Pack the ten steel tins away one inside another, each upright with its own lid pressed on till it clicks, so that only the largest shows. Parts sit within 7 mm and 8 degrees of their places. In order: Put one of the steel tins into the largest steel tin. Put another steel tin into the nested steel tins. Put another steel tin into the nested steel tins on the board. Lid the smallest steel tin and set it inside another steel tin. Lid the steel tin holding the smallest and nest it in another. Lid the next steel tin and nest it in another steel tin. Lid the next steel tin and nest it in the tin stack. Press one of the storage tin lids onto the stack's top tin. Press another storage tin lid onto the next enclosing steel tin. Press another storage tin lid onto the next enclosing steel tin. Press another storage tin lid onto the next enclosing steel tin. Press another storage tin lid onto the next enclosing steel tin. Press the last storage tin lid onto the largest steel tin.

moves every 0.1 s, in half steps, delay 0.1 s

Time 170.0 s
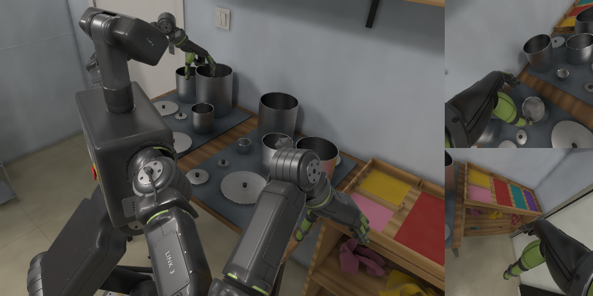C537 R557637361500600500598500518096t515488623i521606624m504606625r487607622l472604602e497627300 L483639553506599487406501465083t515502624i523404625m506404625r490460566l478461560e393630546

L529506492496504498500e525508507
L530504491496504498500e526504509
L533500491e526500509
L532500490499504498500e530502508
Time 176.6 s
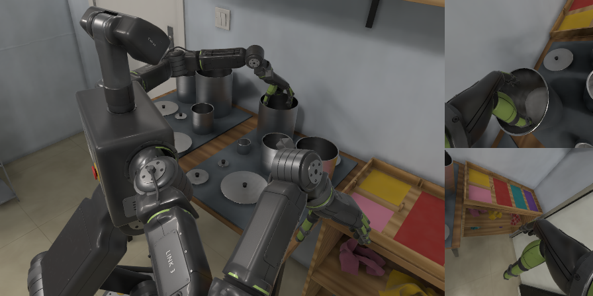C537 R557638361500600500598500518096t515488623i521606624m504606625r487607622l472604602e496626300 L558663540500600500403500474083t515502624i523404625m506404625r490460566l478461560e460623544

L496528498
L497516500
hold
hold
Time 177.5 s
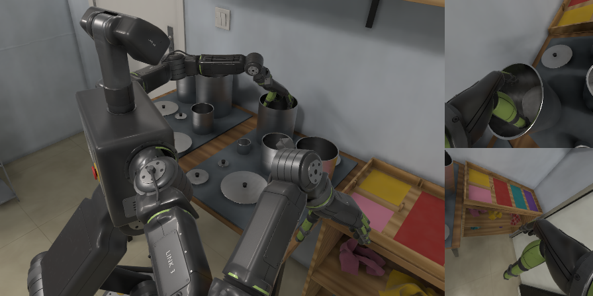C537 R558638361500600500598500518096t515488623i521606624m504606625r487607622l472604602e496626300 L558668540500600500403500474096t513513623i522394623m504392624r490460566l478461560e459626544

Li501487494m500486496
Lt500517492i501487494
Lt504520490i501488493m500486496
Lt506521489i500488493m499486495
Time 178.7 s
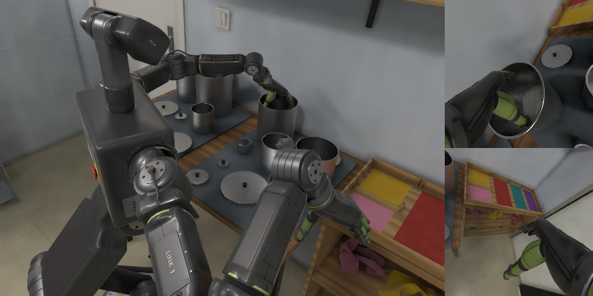C537 R557638361500600500598500518096t515488623i521606624m504606625r487607622l472604602e496626300 L558667540499600500403500474096t515509624i523381618m505383624r490460566l478461560e459626544

L498464501t499521491m498486494
L497452502t500523489i501489492m496486493
L487446502
L472448502
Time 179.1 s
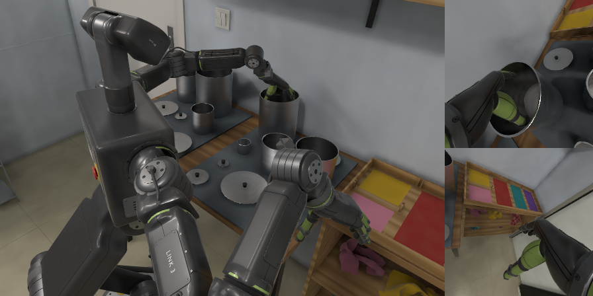C537 R558638361500600500598500518096t515488623i521606624m504606625r487607622l472604602e496626300 L558660540500600500403500474096t514507625i524379617m504380624r490460566l478461560e459623544

L456448507
L445444509
L432440511e442474522
L422438511
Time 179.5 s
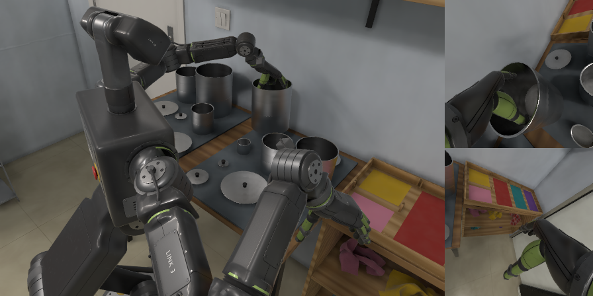C537 R557638361500600500598500518096t515488623i521606624m504606625r487607622l472604602e496626300 L548650541500600500403500474096t514507624i523380617m503380624r490460566l478461560e453620547

L414434510
L411432506
L411430506
L411434506t501520492i500495497m501487494
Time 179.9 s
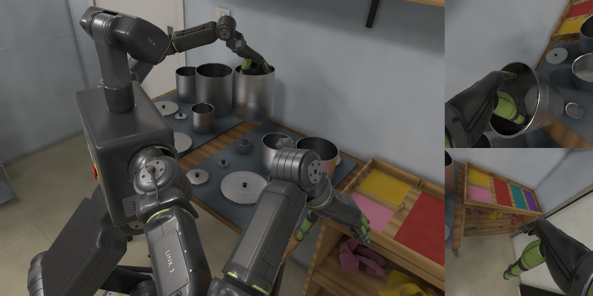C537 R557638361500600500598500518096t515488623i521606624m504606625r487607622l472604602e496626300 L530636543500600501403500474096t514507624i523380617m503380624r490460566l478461560e438615551

L417434507t501522490m502486493
L424436507t501524489m503486493
L434442507
L444448508t502524489m499486493
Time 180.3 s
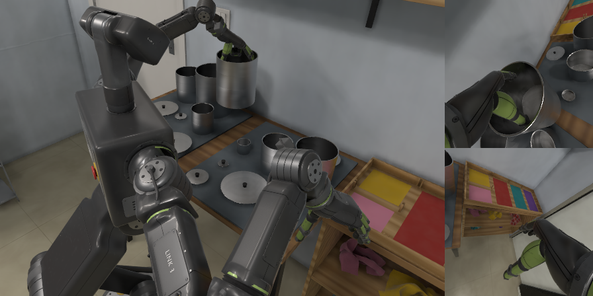C537 R557638361500600500598500518096t515488623i521606624m504606625r487607622l472604602e496626300 L513623545500600500403500474096t514508624i523380617m506380624r490460566l478461560e426612552

L457458516t503524489m496486493
L468468528
L475476545500498500500
L478482559e482496498
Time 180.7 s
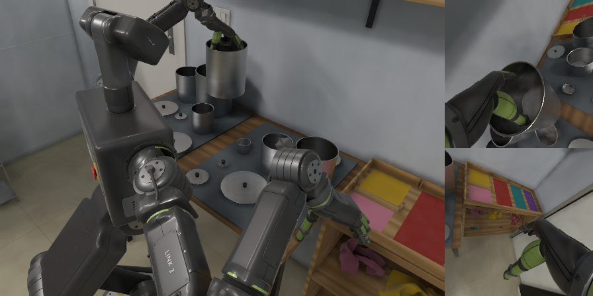C537 R557638361500600500598500518096t515488623i521606624m504606625r487607622l472604602e496626300 L505616549500600500403500474096t515508624i522380617m505380624r490460566l478461560e420610552

L482488579
L484492592
L486494598
L486492598
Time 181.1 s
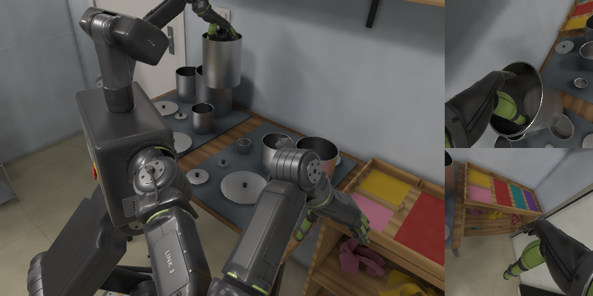C537 R557637361500600500598500518096t515488623i521606624m504606625r487607622l472604602e496626300 L501614567500600500404500473096t515508624i522380617m505380624r490460566l478461560e418610552

L485490596
L482488596
L483490590
L487494582
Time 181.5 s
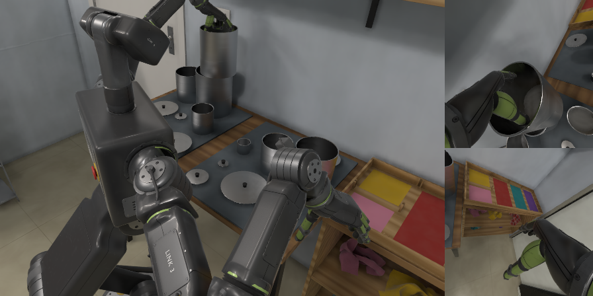C537 R557637361500600500598500518096t515488623i521606624m504606625r487607622l472604602e496626300 L498613588500600500404500473096t515508624i522380617m504380624r490460566l478461560e423609552

L491498570
L492500557
L495506535
L499512513e497500500
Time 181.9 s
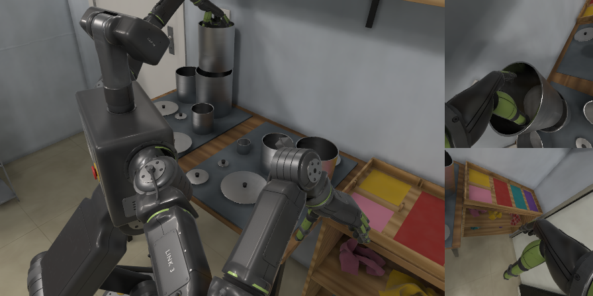C537 R557637361500600500598500518096t515488623i521606624m504606625r487607622l472604602e496626300 L496614603500600500404500473096t515508624i522380617m504380624r490460566l478461560e431605551

L501508502
hold
L498496497
hold
